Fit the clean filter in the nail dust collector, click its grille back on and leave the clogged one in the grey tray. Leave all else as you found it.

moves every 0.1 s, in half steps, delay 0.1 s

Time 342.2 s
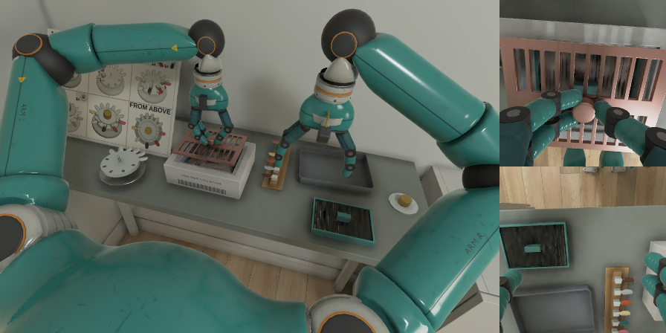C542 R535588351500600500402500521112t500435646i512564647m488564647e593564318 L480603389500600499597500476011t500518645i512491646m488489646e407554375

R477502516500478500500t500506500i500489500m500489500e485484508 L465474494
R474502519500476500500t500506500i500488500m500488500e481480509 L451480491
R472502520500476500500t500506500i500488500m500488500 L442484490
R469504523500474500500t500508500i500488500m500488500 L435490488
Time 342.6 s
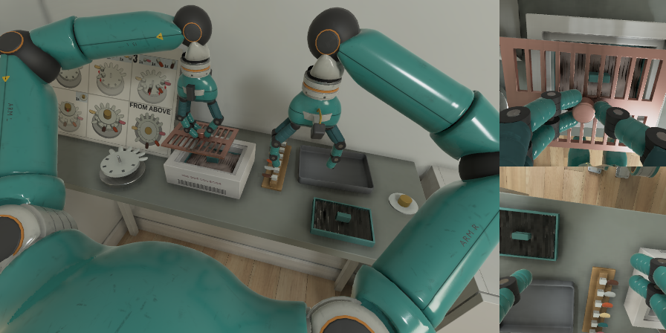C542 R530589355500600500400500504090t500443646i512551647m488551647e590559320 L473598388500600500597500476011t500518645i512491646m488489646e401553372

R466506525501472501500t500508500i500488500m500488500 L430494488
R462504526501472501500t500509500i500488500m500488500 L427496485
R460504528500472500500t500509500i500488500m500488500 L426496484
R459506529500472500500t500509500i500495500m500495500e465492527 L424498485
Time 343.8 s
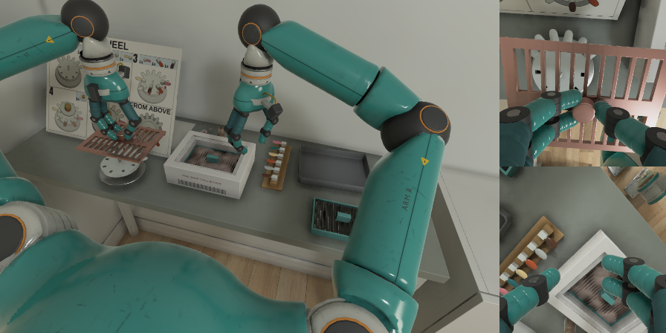C542 R504593373500600500418500442038t500471645i512526646m488526646e566559339 L428596379500600500597500476011t500518645i512491646m488489646e364566355

R456514529501470501500i500504501m500504501 L464498493
R459514529501470501500 L476498495
R462516526500470500500 L485500498
R463516525500472500500
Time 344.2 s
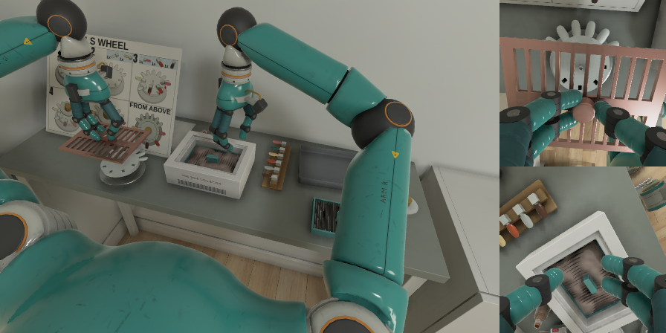C542 R494596380500600500434500425036t500472645i512526646m488526646e556561344 L420596378500600500597500476011t500518645i512491646m488489646e359568350

R466514525503472500500
R469512523503474500500
R471512521500476500500
R472512517500476500500
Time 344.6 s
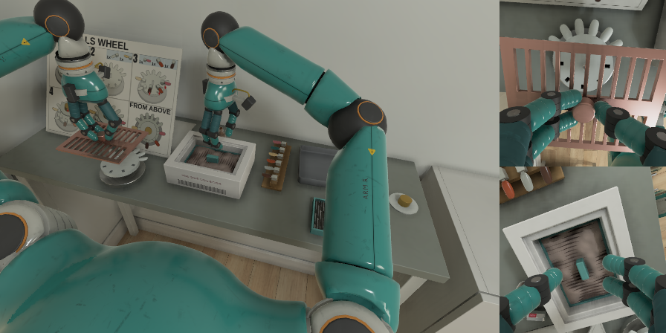C542 R487599385500600500451500413037t500472645i512527646m488527646e547564347 L419596378500600499597500476011t500518645i512491646m488489646e358569349

R477510516500478500500
R482506513501480501500
R485506511501480501500
R490504507500482500500
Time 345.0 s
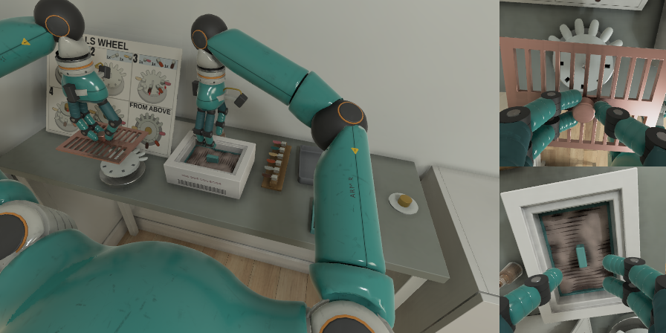C542 R482601388500600500466500406037t500472645i512527646m488527646e541566349 L419596378500600499597500476011t500518645i512491646m488489646e358569349

R493502504500486500500e493496498
hold
hold
hold
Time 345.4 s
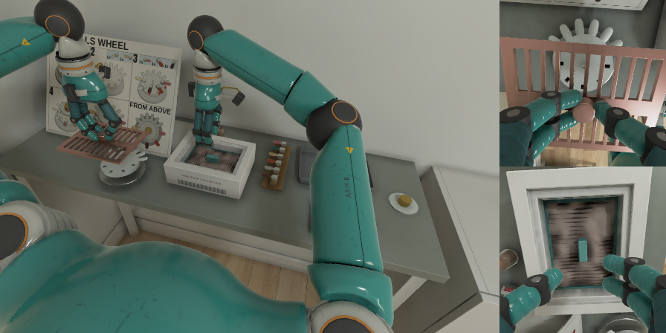C542 R480602389500600500476500403037t500472645i512527646m488527646e539566349 L419596378500600499597500476011t500518645i512491646m488489646e358569349

hold
R500506500t500504500i500495500m500495500
R500510500
R501516499t500504500
R501520499t500505499i500496499m500496499
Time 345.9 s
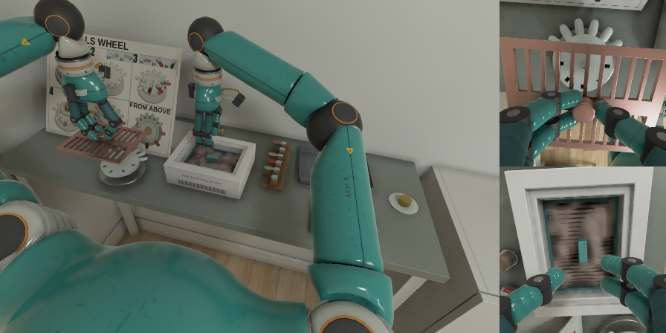C542 R480603389500600500476500403031t500475645i512524646m488524646e540566349 L419596378500600499597500476011t500518645i512491646m488489646e358569349

R501526499t500501500i500499500m500499500
R500528500t500504499i500496499m500496499
R500532500t500499501i500501501m500501501
R500530500
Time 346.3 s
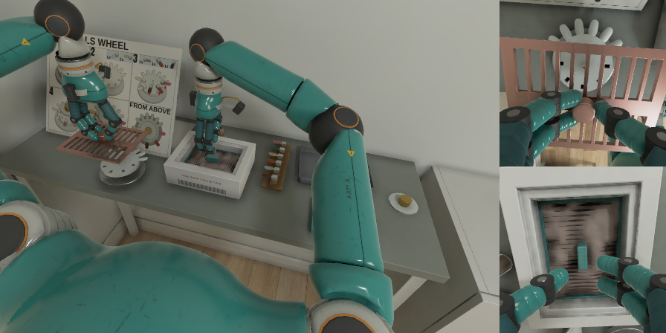C542 R480608389500600500475500403025t500478645i512521646m488521646e541569350 L419596378500600499597500476011t500518645i512491646m488489646e358569349

R501528499
R501524499i500501500m500501500
R500516500
R499512499
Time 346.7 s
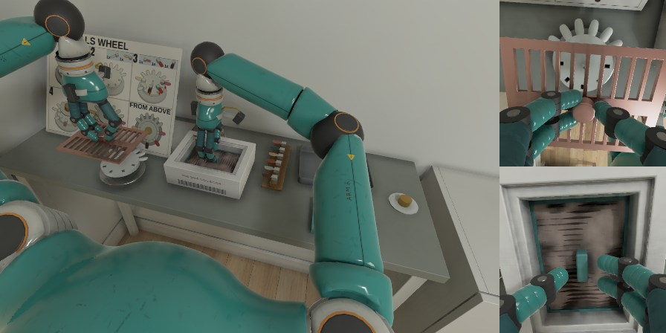C542 R481614389500600500475500403027t500477646i512522647m488522647e543573351 L419596378500600499597500476011t500518645i512491646m488489646e358569349

hold
R500502500
hold
hold
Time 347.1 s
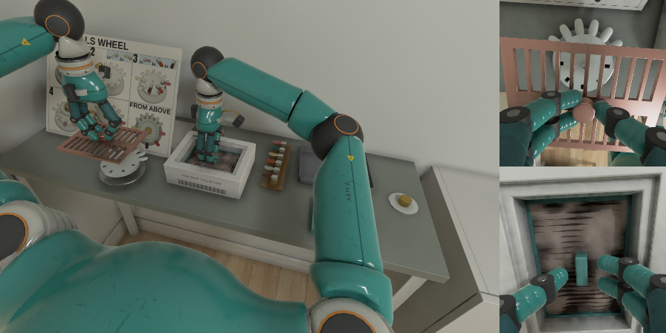C542 R481616389500600500475500403027t500477646i512522647m488522647e543574351 L419596378500600499597500476011t500518645i512491646m488489646e358569349

hold
R500502500
R500504500
R501506501
R500508503
R500510503
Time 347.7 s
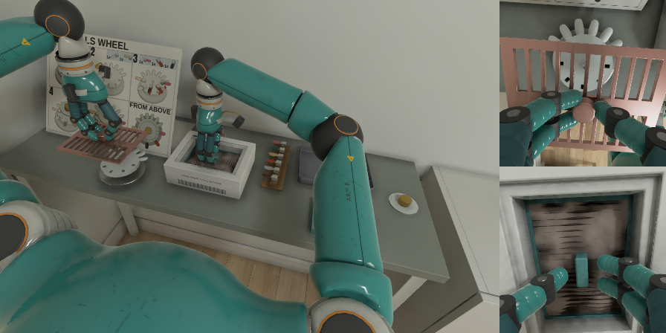C542 R481617389500600500476500403027t500477646i512522647m488522647e543574351 L419596378500600499597500476011t500518645i512491646m488489646e358569349

R499512501
R500510500 Li500514494m500519491
R500500500
R500500500
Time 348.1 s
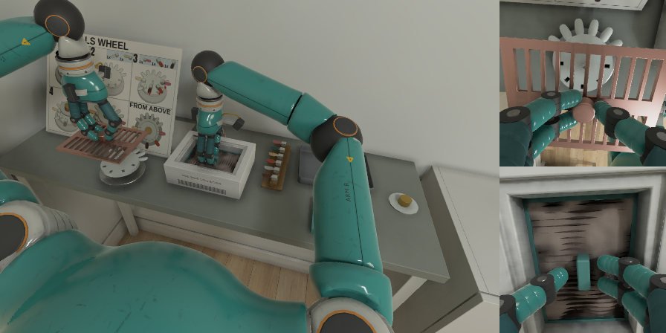C542 R481618389500600500475500403027t500477646i512522647m488522647e543575352 L419596378500600499597500476011t500518645i512491646m488489646e358569349

hold
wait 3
Rt500503500i500498500m500498500
Rt500505500i500495500m500495500
Rt500505500
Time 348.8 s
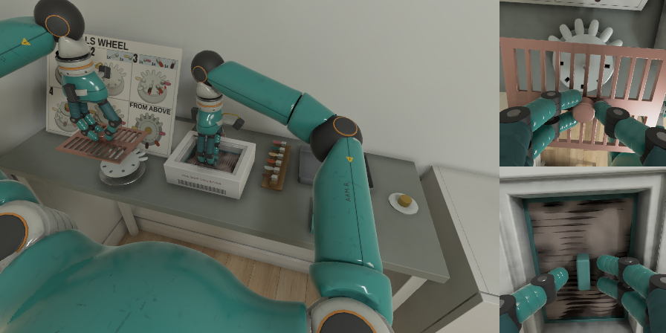C542 R481618389500600500476500403025t500478646i512521647m488521647e543575352 L419596378500600499597500476011t500518645i512491646m488489646e358569349

Rt500505500i500495500m500495500
Rt500505500i500495500m500495500
Rt500505500i500495500m500495500
Rt500505500i500495500m500495500
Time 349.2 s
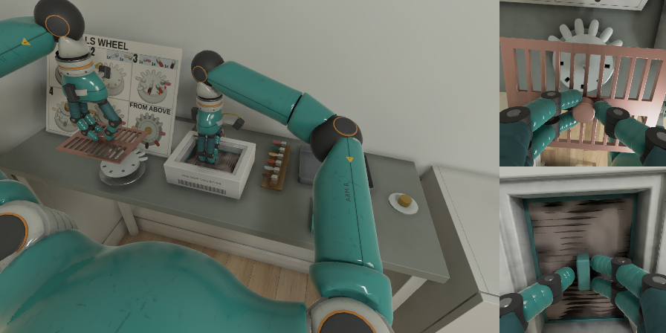C542 R481618389500600500475500403013t500484646i512515647m488515647e543575352 L419596378500600499597500476011t500518645i512491646m488489646e358569349

Rt500505500i500495500m500495500
Rt500502499i500498499m500498499
Rt500510495i500492496m500492496
Rt500518490i500486493m500486493
Rt500522488i500483492m500483492
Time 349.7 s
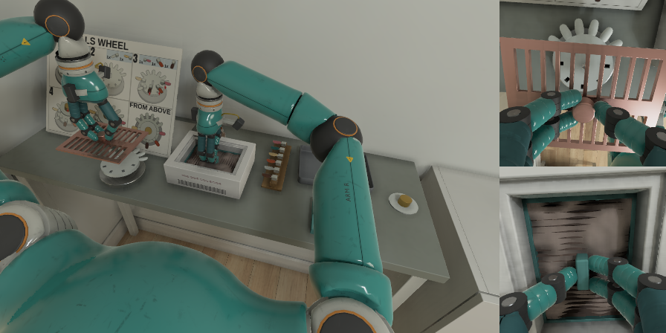C542 R481618389500600500475500403008t500487646i512512647m488512647e543575352 L419596378500600499597500476011t500518645i512491646m488489646e358569349

Rt500521489
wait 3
R500498500
R500494500
R500490500
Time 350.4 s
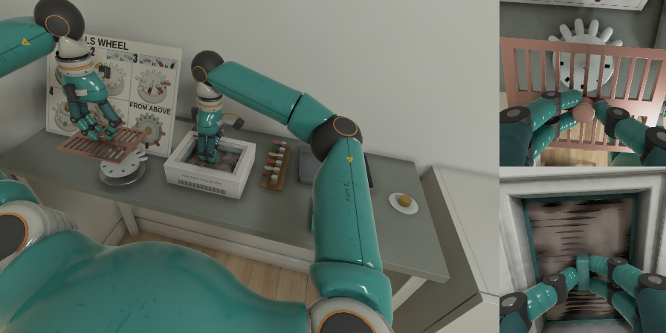C542 R481618389500600500475500403006t500488645i512512646m488512646e543575352 L419596378500600499597500476011t500518645i512491646m488489646e358569349

R499486499
R499484499
R500480500
R501478499
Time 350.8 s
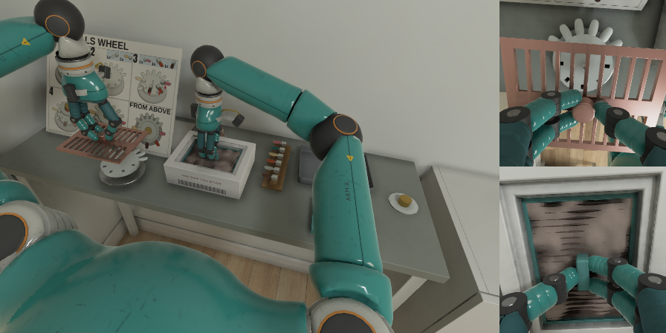C542 R480615389500600500475500403006t500488645i512512646m488512646e543574351 L419596378500600499597500476011t500518645i512491646m488489646e358569349

R501478499
R500478500
R500476500
R500476500
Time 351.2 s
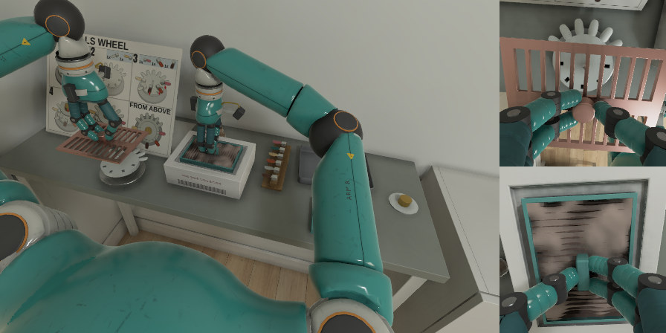C542 R481610389500600500475500403006t500488645i512512646m488512646e542571351 L419596378500600499597500476011t500518645i512491646m488489646e358569349

R500478500
R500480500
R500480500
R500482500e495480494
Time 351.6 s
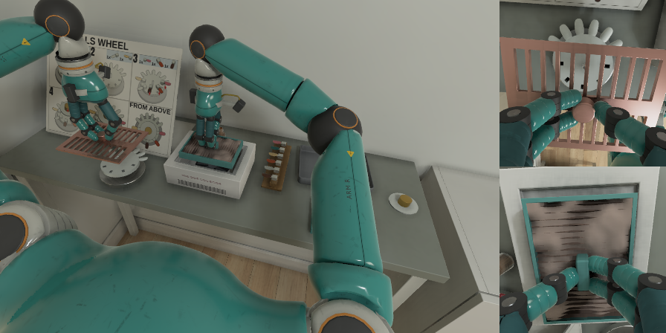C542 R481605389500600500476500403006t500488645i512512646m488512646e541569350 L419596378500600499597500476011t500518645i512491646m488489646e358569349

R500486500e496478493
R500490500e497482494
R500494500e500486494
hold
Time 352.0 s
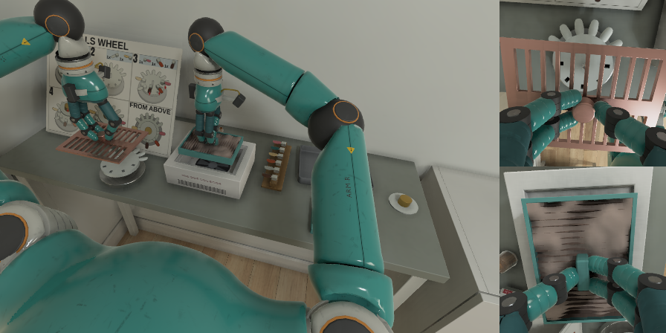C542 R480603389500600500476500403006t500488645i512512646m488512646e540565349 L419596378500600499597500476011t500518645i512491646m488489646e358569349

hold
hold
R504498499
R508498500501498499500
R517500501
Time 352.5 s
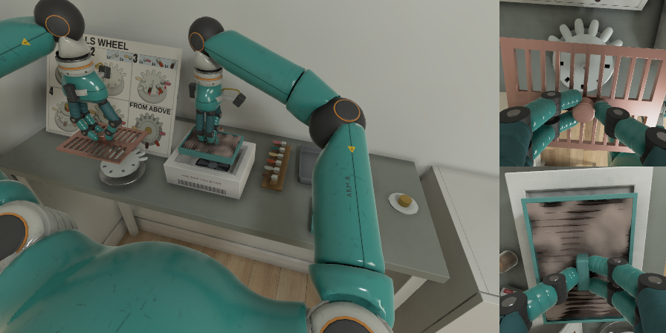C542 R481602389500600500475500403006t500488645i512512646m488512646e540564349 L419596378500600499597500476011t500518645i512491646m488489646e358569349

R524502500
R534500502
R540498502499498499500
R545500502
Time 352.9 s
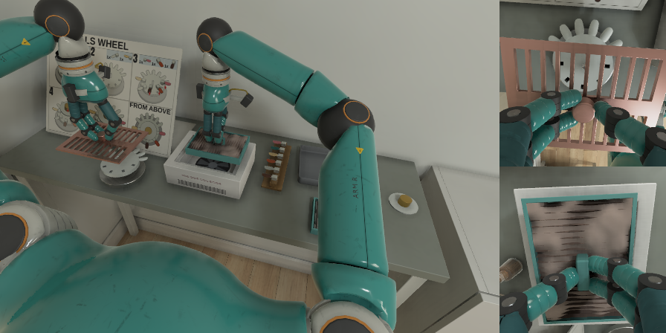C542 R486603389500600501476501403006t500488645i512512646m488512646e545565348 L419596378500600499597500476011t500518645i512491646m488489646e358569349

R548500502
R557500503
R561498502500498500500e552498483
R566498502e554486476
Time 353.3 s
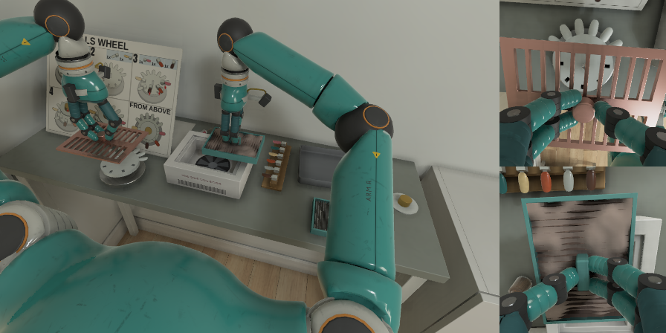C542 R497602390501600500477500403006t500488645i512512646m488512646e553566347 L419596378500600499597500476011t500518645i512491646m488489646e358569349

R571498503e551482473
R573500504499498501500e549494477
R576498504
R578498502500498500500
